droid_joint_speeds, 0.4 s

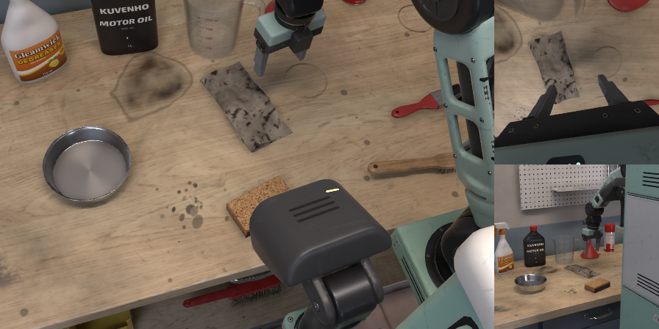R joints -29 27 -15 110 12 41 -6, 678 25 108, 6 4 -100, 22 -97 -3, 78. Torso joints 702. Camera 33 357 952, 46 -21 -86, -30 -95 7

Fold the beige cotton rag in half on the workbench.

[-0.15, -0.49, -0.10, 0.21, -0.27, 0.39, 0.22, 0.29, 0.000]
